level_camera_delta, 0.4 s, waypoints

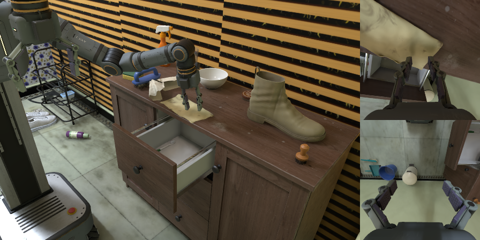R -282 257 566, 0 100 0, 71 0 71, 106. L 54 536 970, 18 98 6, 91 -14 -38, 40. Camera 813, 0 53 85, 100 0 0

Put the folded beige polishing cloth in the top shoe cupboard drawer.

R500500500500500500500 L532506485504560518500
